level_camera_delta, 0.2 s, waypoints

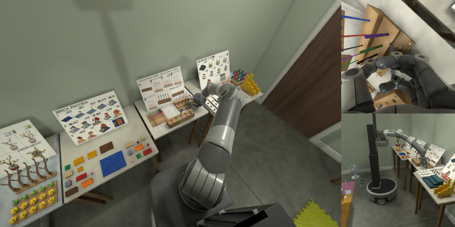R 200 913 813, -38 91 18, 82 42 -38, 9, tips 0 -44 168, 30 -25 119, 0 -12 158, -30 -25 119. Base. Head -20 52. Camera 1716, 0 79 62, 100 0 0

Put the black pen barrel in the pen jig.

R500507499500500500501t500500500i500500500m500500501r500500500
